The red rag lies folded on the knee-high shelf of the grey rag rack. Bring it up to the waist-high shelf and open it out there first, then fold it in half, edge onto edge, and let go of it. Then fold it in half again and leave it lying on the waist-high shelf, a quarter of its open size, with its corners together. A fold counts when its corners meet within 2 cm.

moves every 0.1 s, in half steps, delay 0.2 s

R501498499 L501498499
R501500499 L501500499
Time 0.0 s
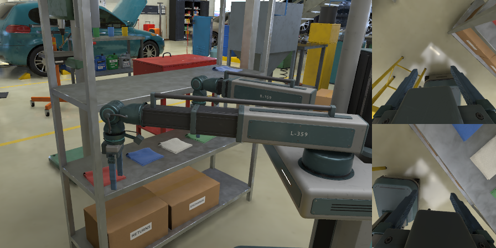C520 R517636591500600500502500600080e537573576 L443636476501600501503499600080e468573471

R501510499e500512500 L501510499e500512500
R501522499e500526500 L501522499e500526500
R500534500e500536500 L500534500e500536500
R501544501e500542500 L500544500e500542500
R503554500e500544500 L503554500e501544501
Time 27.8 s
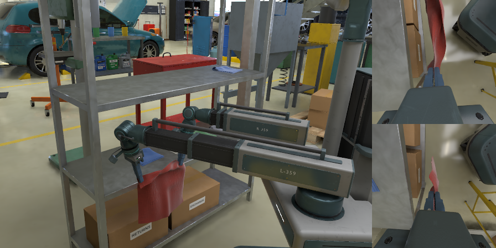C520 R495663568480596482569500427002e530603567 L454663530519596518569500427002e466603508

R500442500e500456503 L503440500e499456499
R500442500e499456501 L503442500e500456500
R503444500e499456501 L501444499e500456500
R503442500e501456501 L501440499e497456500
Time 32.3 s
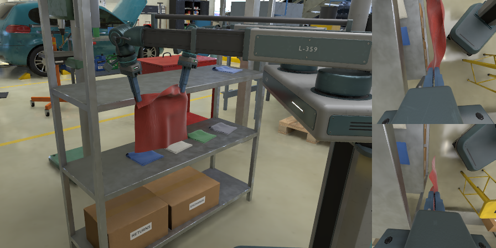C520 R495579568481597482569500427002e529518567 L454579530519597518569500427002e467518508

hold
hold
hold
hold
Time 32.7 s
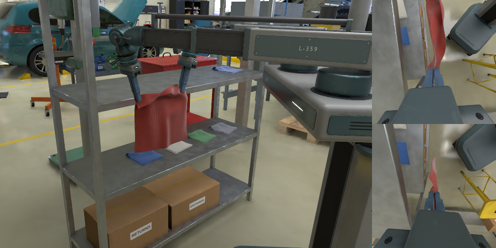C520 R495579568481597483569500427002e529518567 L454579530519597518569500427002e467518508

R513496518501500501500 L513496518501500501500
R526496542504500504500 L524496542504500504500
R530496570509502508500 L525496569509498508500
R520494592512502511500 L519494587513498512500
R495492601514502514500 L495492592516496512500
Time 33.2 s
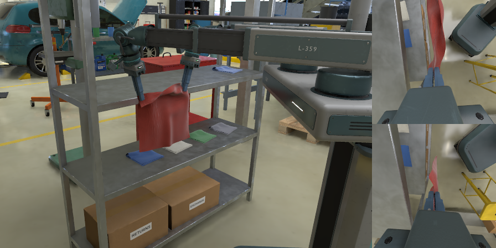C520 R499578577478596486568505427002e534518572 L458579538515597521569505428002e472518514

R470490598516502515500 L469490587519494512500
R447490593516500515500 L448488583519494512500
R433488588516500515500 L437488581516494515500
R425488584517500511500 L430488579510494518500
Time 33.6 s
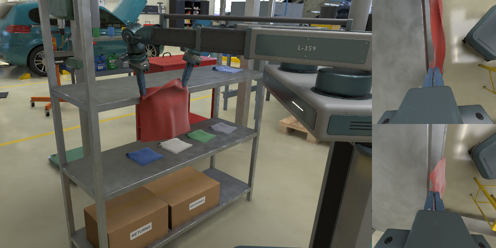C520 R494577598467594495567520428002e534518585 L452577558506594533570519432003e471518524

R425490581521500507500 L427490579508492521500
R425492578521502504500 L427490574505492521500
R424490579521502504500 L427490574503494523500
R417488587523502502500 L418488582502494524500
